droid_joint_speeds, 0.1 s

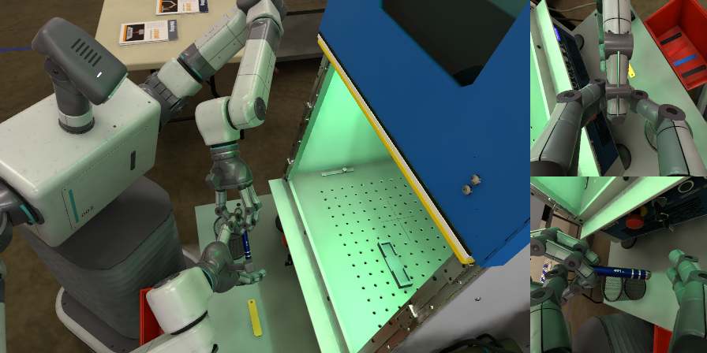R joints 82 43 -59 107 -69 57 -78, 542 36 933, -4 87 -49, 59 -38 -72, 124, tips 0 -72 146, 12 68 148, -12 69 148. L joints -15 131 56 129 -81 45 -92, 513 56 956, 49 -41 -77, -87 -26 -41, 2, tips 0 10 145, 12 -5 146, -12 -12 147. Torso joints 94. Camera 816 -326 1625, -37 58 -73, 84 54 0

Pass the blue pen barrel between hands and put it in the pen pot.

[0.00, 0.00, 0.00, 0.00, 0.00, 0.00, 0.00, 0.00, 0.000, -0.012, -0.004, 0.000, 0.000, 0.000, 0.000, 0.010, -0.003, 0.00, 0.00, 0.00, 0.00, 0.00, 0.00, 0.00, 1.00, 0.000, 0.000, 0.000, 0.000, 0.000, 0.000, 0.000, 0.000, 0.000, 0.000]
